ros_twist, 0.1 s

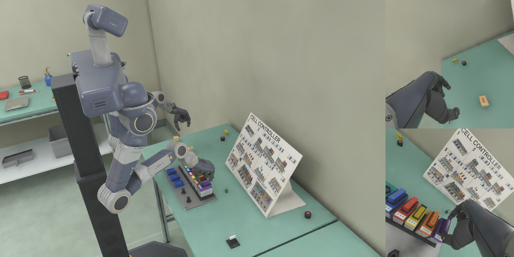R 334 -122 93, 0 -1 -100, 100 -2 0, 20, tips 16 23 124, 16 71 125, 6 45 62, -10 43 56, -22 42 51. L 405 325 132, 3 -13 -99, -96 -27 0, 32, tips 15 -14 124, 15 -79 126, 6 -43 74, -10 -40 66, -22 -39 59. Base. Camera -68 -1171 986, 29 82 -49, 92 -38 -9

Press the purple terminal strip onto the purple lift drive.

right_twist: {linear: {x: -0.001, y: -0.108, z: 0.118}, angular: {x: -0.01, y: 0.01, z: 0.05}}
right_gripper: {position: 0.031}
right_thumb: {thumb_x: 0.000, thumb_y: -0.025, thumb_z: 0.000}
right_index: {index_x: 0.000, index_y: 0.028, index_z: -0.001}
right_middle: {middle_x: 0.000, middle_y: -0.005, middle_z: 0.035}
right_ring: {ring_x: 0.001, ring_y: -0.006, ring_z: 0.020}
right_little: {little_x: 0.000, little_y: -0.011, little_z: 0.028}
left_twist: {linear: {x: 0.239, y: 0.008, z: -0.036}, angular: {x: -0.36, y: -0.17, z: 1.08}}
left_gripper: {position: 0.032}
left_thumb: {thumb_x: 0.000, thumb_y: 0.000, thumb_z: 0.000}
left_index: {index_x: 0.000, index_y: 0.000, index_z: 0.000}
left_middle: {middle_x: 0.000, middle_y: 0.000, middle_z: 0.000}
left_ring: {ring_x: 0.000, ring_y: 0.000, ring_z: 0.000}
left_little: {little_x: 0.000, little_y: 0.000, little_z: 0.000}
cmd_vel: {linear: {x: 0.000, y: 0.000}, angular: {z: 0.00}}
